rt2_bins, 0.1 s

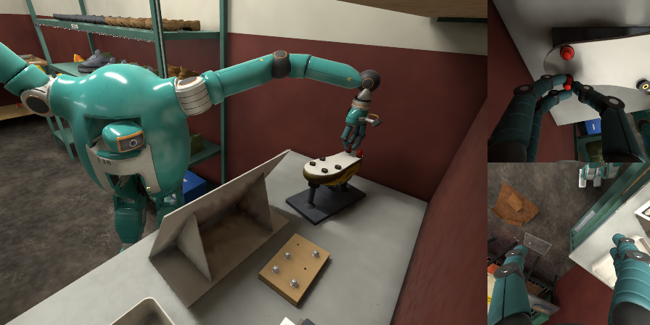R 365 -307 467, 0 0 -100, 0 100 0, 126, tips 0 -75 146, 12 74 147, -12 74 147. L 58 803 200, 0 0 -100, 45 -89 0, 1, tips 0 11 143, 12 -12 146, -12 -2 142. Base. Camera 850 334 600, -86 8 -51, 7 100 4

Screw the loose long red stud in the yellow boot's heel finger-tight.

0 128 128 128 128 128 128 0 128 128 128 128 128 128 128 128 128 128 128 128 127 127 118 255 128 128 128 128 128 128 128 128 128 128 128 128
